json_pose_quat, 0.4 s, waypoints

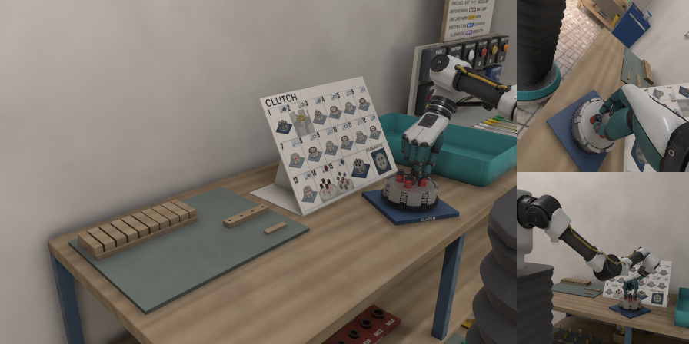R 471 -394 100, 0 0 -100, 9 100 0, 9, tips 15 30 124, 16 64 125, 6 43 74, -10 40 66, -21 39 60. Base. Camera -14 593 512, 68 -63 -37, -68 -73 -1
{"arm": {"position": [0.471, -0.394, 0.100], "rotation": [0.001, 0.043, 0.999, 0.000], "gripper": 0.009, "thumb": [0.015, 0.030, 0.124], "index": [0.016, 0.064, 0.125], "middle": [0.006, 0.043, 0.074], "ring": [-0.010, 0.040, 0.066], "little": [-0.021, 0.039, 0.060]}, "base": [0.000, 0.000, 0.000]}

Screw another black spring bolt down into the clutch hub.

{"arm": {"position": [0.470, -0.395, 0.101], "rotation": [0.001, 0.042, 0.999, -0.001], "gripper": 0.010, "thumb": [0.015, 0.029, 0.125], "index": [0.015, 0.064, 0.125]}, "base": [0.000, -0.001, 0.000]}
